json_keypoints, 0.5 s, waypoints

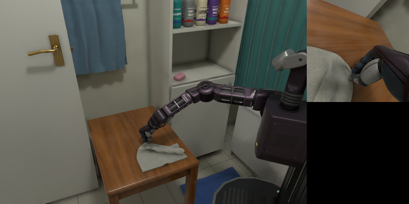R 650 -16 525, -6 0 -100, 99 -14 -6, 2, tips 13 24 105, 17 39 104, 3 40 106, -10 38 102, -24 40 92. Camera 239 829 1299, 34 -80 -49, -92 -38 -2
{"arm": {"points": [656.7, -16.8, 644.3, 638.9, -14.9, 525.2, 660.6, -17.9, 523.9], "thumb": [12.9, 24.5, 104.7], "index": [17.2, 38.6, 104.3], "middle": [3.3, 39.6, 105.6], "ring": [-10.4, 38.1, 102.1], "little": [-23.6, 40.1, 91.9]}}

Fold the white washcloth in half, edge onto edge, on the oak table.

{"arm": {"points": [644.8, -6.0, 669.3, 631.0, -6.0, 549.7, 651.0, -6.5, 549.0], "thumb": [13.7, 39.2, 100.5], "index": [16.8, 31.9, 101.0], "middle": [3.3, 36.0, 104.0], "ring": [-10.4, 38.8, 102.1], "little": [-23.5, 40.0, 91.9]}}
